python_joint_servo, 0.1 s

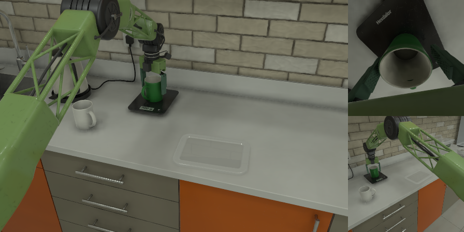R joints -2 62 57 0 61 22, 1114 37 74, 0 0 -100, -34 -94 0, 104. Torso joints 711. Base. Camera -75 -473 728, 80 28 -53, 32 -95 -2
arm.servo_j([-0.035, 1.076, 1.001, 0.002, 1.062, 0.383])
arm.gripper.move(0.104)
torso.move(0.711)
base.move(0.000, 0.000, 0.000)

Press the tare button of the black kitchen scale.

arm.servo_j([-0.034, 1.063, 0.992, 0.002, 1.085, 0.383])
